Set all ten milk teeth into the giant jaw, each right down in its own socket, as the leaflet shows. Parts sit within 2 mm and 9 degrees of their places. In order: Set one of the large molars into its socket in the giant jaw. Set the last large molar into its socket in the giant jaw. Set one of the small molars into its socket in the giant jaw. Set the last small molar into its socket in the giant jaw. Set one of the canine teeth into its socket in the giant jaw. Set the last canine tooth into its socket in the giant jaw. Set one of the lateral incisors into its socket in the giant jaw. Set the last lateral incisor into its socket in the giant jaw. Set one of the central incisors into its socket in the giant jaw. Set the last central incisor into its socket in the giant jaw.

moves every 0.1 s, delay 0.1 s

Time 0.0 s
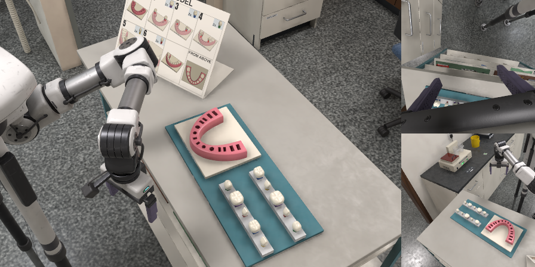C550 R459732388500600500420500560110e457695475

hold
B501497497
B503489488
B507479477
B509470468
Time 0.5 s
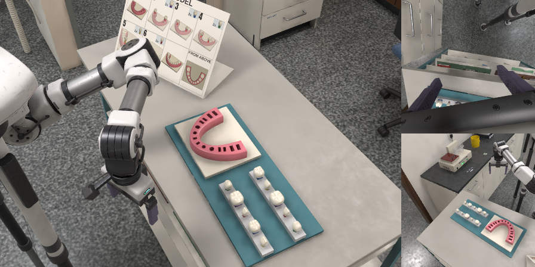C550 R461732385501600500421501562110e460695474

B511466463
B510465462
B509470467
B506478476
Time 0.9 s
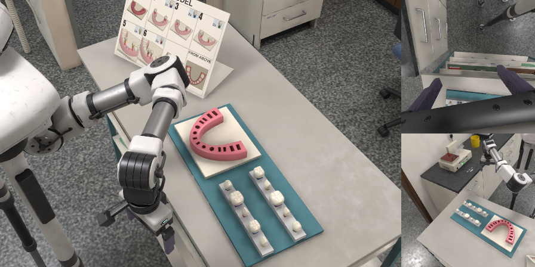C550 R472732367500600500428500569110e478695457

B503489488
hold
hold
hold
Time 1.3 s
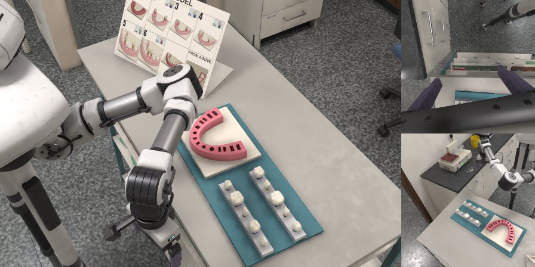C550 R475732361500600500430500572110e486695448

hold
hold
hold
R507502506500499500460
R517505513500497500460
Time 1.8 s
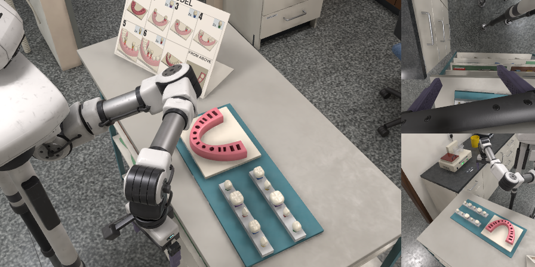C550 R475732362500600500430500572110e486695449

R528508522500492500460
R535509527500487500460
R540510530500483500464
R541510531500481500500
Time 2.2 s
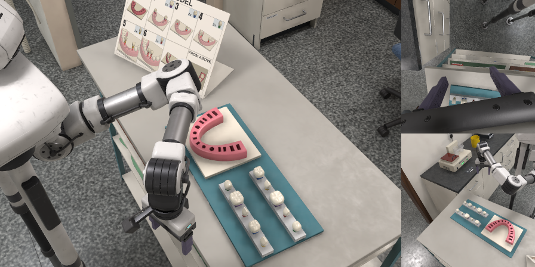C550 R484735369500600500424500564075e485697457

R541510531500480500500
R541510530500479500500
R540510530501479500500
R541510530501479499500
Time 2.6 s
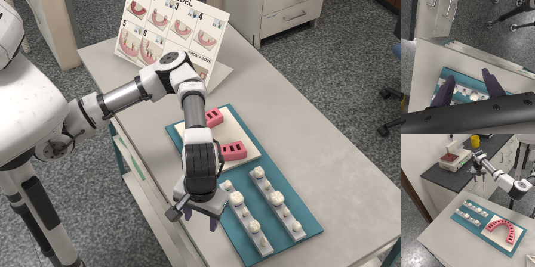C550 R501739381500600499409500541054e483700468

R540510531500479499500
R540510531500479499500
R540511531500480500500
R541510530500480500500
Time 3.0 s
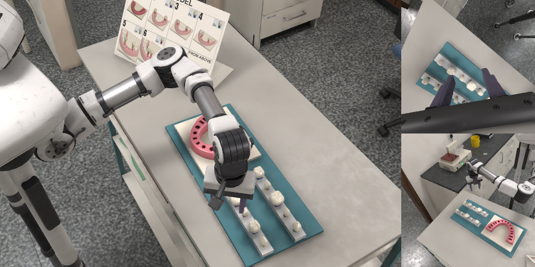C550 R517743394500600500401500513054e480701474

R541511530500479500500e500508505
R540510531500479499500e500509505
R540513531501479499500
R540514530501480499500
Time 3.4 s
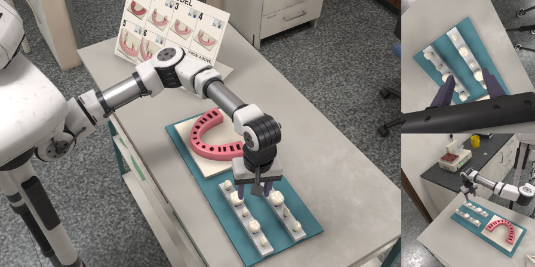C550 R533747406500600500401500485054e480704477

R539520528500482500500
R535525526500485500500
R526528519500490499500
R516526511
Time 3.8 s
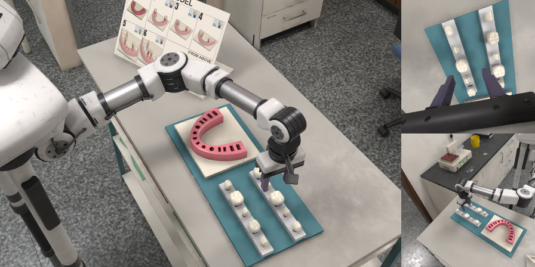C550 R548755417499600500408500460054e481708476

R507517504500499499500
R502508501
R500502500
R500501500
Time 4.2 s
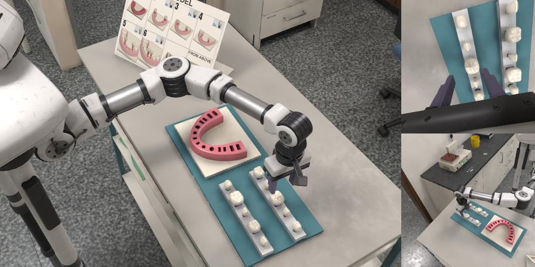C550 R553762420500600500410500456054e482712476

hold
hold
hold
R496507497
R493516495
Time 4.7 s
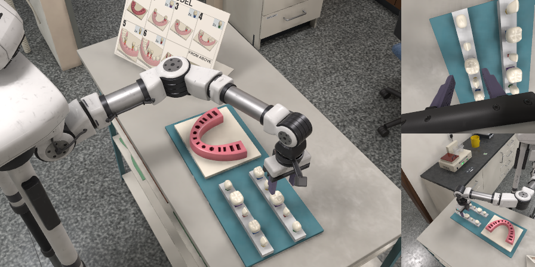C550 R553763420500600500410500457054e482712476

R493524496
R497526498
R499523500
R500516501
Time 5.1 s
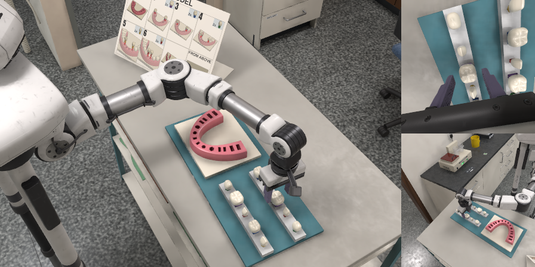C550 R550772419500600500410500457054e482716477

R500508501
hold
hold
R500500500500500500478
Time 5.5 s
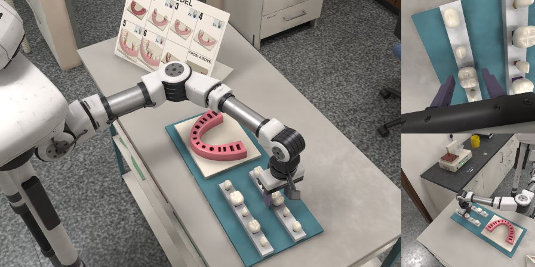C550 R550775419500600500410500457054e482718478

hold
hold
hold
hold
R500500500500500500496
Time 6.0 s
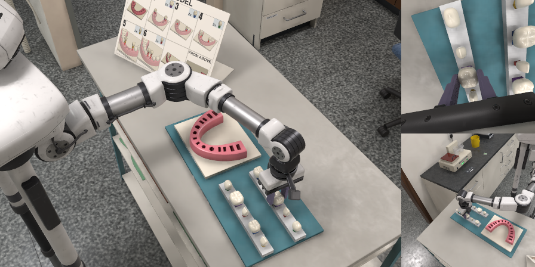C550 R550775419500600500410500457034e482718478

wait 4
R500492500
R500483500
R500473500
R498469502500501500500
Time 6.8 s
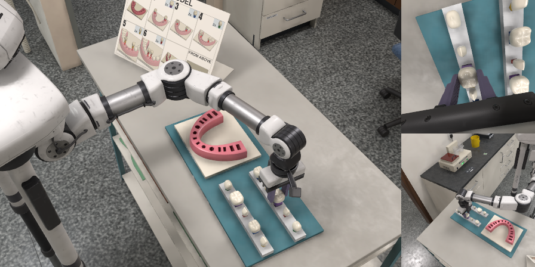C550 R550771419500600500410500457033e482716478

R493470511500505500500
R488476523500510500500
R483485532500516501500
R481494535500519501500
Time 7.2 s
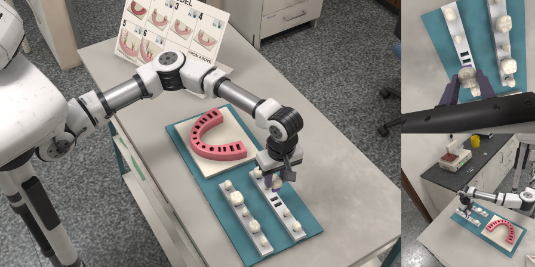C550 R547760425501600500406501465033e479711481

R480498536500521500500
R480500537500521500500
R479499538500521501500
R479500537501520501500
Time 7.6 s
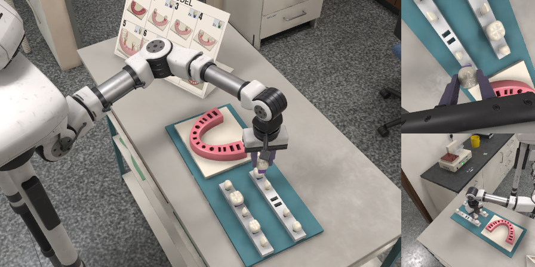C550 R539759439501600500400501493033e470711494

R479500537501520500500
R480500537500521500500
R480499537500521501500
R480498536500521501500
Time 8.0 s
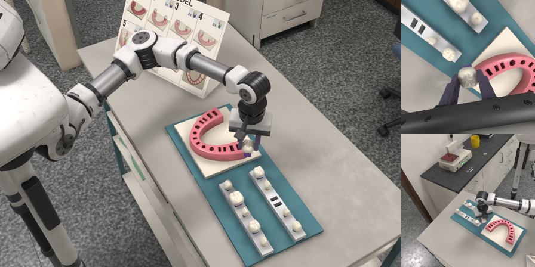C550 R531759454501600500402501522033e459712505

R479499536500521500500e471507521
R479499537500521500500e471510520
R479500537500520500500e469508519
R480499536500520501500e470502516
